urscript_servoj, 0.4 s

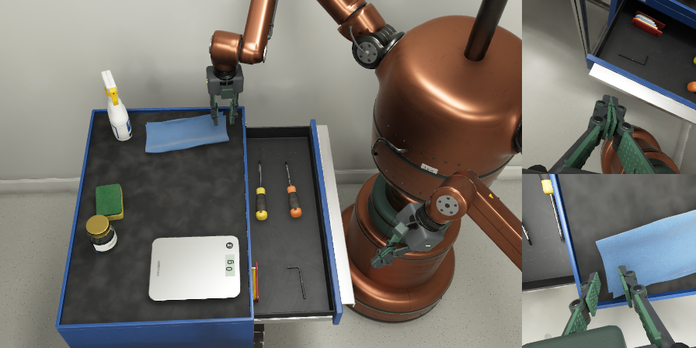R joints 21 122 -20 129 110 -67 -20, 431 -492 146, 3 -3 -100, 79 -61 5, 34. L joints 62 59 -39 144 72 -94 54, 514 115 163, 35 -25 -90, -57 -82 0, 0. Torso joints 304. Camera 1183 295 1369, -45 -38 -81, -67 74 2
servoj([0.3731, 2.1209, -0.3531, 2.2468, 1.9197, -1.1727, -0.3525]) # right
rq_move(191) # right
servoj([1.0789, 1.0341, -0.6848, 2.5082, 1.2548, -1.6347, 0.9484]) # left
rq_move(255) # left
set_torso([0.304])

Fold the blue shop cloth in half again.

servoj([0.3452, 2.0807, -0.3575, 2.2372, 1.8687, -1.1667, -0.3515]) # right
servoj([1.0781, 1.0351, -0.6841, 2.5089, 1.2548, -1.6342, 0.9482]) # left
